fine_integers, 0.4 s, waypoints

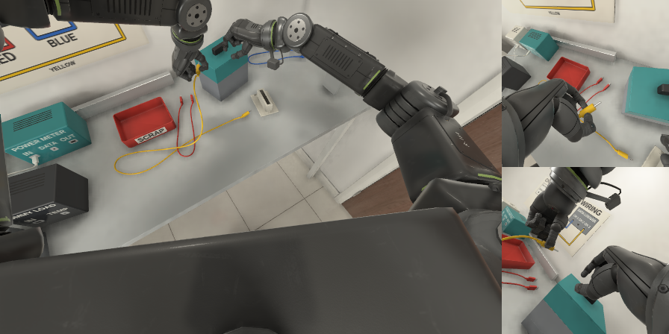R 651 -17 200, 30 52 -80, 41 69 60, 7, tips 12 26 105, 13 53 105, 6 37 62, -8 34 56, -18 33 50. L 598 73 181, 20 -38 -90, -9 -92 37, 3, tips 15 -27 90, 16 -47 92, 5 -37 54, -9 -36 47, -19 -35 43. Base. Head -7 64. Camera 117 -13 558, 43 -5 -90, -12 -99 0
65123,-1709,19997,7507,27307,9165,656,1229,2579,10455,1278,5291,10512,568,3700,6203,-830,3376,5571,-1821,3275,5050,59784,7348,18138,27375,-687,2996,270,1479,-2699,9045,1581,-4712,9168,535,-3746,5353,-862,-3626,4721,-1865,-3540,4323,0,0,0,-1200,11212

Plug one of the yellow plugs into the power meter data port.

65031,-1559,20072,7500,27307,9127,682,1219,2555,10459,1264,5328,10518,566,3701,6196,-835,3380,5562,-1805,3277,5058,59687,7469,18200,27349,-697,3004,0,1555,-3118,8909,1646,-4307,8949,537,-3745,5362,-869,-3617,4624,-1837,-3536,4342,-71,8328,2149,-1199,11210
